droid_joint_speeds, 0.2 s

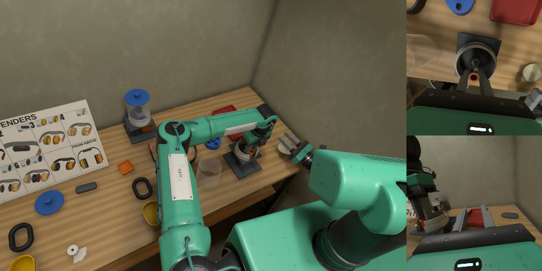R joints -10 18 13 109 -68 33 -85, 570 -334 142, 88 45 18, 45 -89 0, 33. L joints 85 -4 -96 76 -94 83 -88, 545 -161 132, 0 0 -100, 19 -98 0, 26. Torso joints 669. Base. Camera 10 311 995, 58 -26 -77, -29 -95 10

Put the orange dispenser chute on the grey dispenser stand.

[0.00, 0.00, 0.00, 0.00, 0.00, 0.00, 0.00, 0.70, -0.01, 0.00, -0.01, -0.02, -0.01, -0.01, -0.01, 0.80, 0.000, 0.000, 0.000, 0.00]
